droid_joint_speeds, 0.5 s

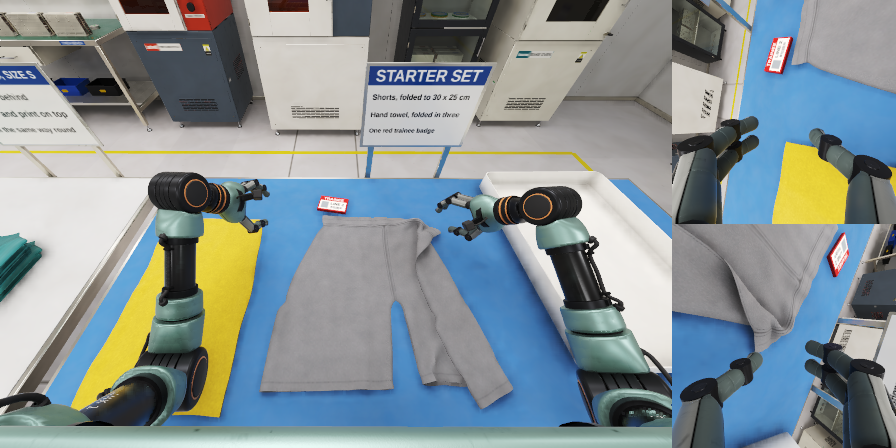R joints 13 36 108 55 -80 -21, 575 -302 105, 53 37 -76, 63 44 64, 46, tips 0 -32 146, 12 31 147, -12 31 147. L joints 19 8 116 26 -97 12, 580 191 140, 56 -32 -76, -82 -10 -56, 55, tips 0 37 146, 12 -36 147, -12 -36 147. Torso joints 659. Base. Head 0 50. Camera 130 -1 616, 64 0 -77, 0 -100 0

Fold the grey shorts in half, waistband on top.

[-0.03, -0.04, -0.04, -0.03, 0.04, -0.05, 0.64, 0.000, 0.000, 0.000, 0.000, 0.000, 0.000, 0.000, 0.000, 0.000, 0.00, 0.00, 0.00, 0.00, 0.00, 0.00, 0.56, 0.000, 0.000, 0.000, 0.000, 0.000, 0.000, 0.000, 0.000, 0.000, 0.000, 0.000, 0.000, 0.000, 0.00, 0.00]
